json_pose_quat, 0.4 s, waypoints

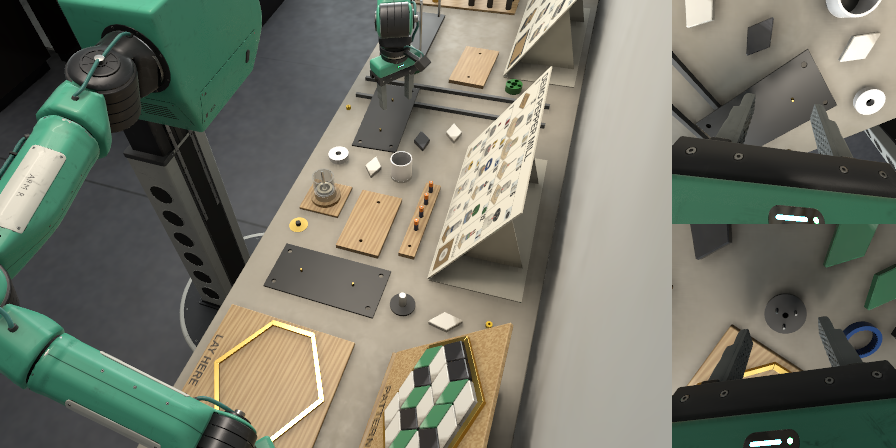R 478 -657 53, 0 0 -100, -64 -77 0, 72. L 418 247 132, 0 0 -100, -64 -77 0, 61. Base. Camera 764 -790 975, -31 57 -77, 92 37 -10
{"right": {"position": [0.478, -0.657, 0.053], "rotation": [0.002, -0.940, 0.342, -0.001], "gripper": 0.072}, "left": {"position": [0.418, 0.247, 0.132], "rotation": [0.001, -0.939, 0.343, 0.000], "gripper": 0.061}, "base": [0.000, 0.000, 0.000]}

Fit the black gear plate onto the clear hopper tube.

{"right": {"position": [0.480, -0.663, 0.028]}, "left": {"position": [0.417, 0.248, 0.132]}}
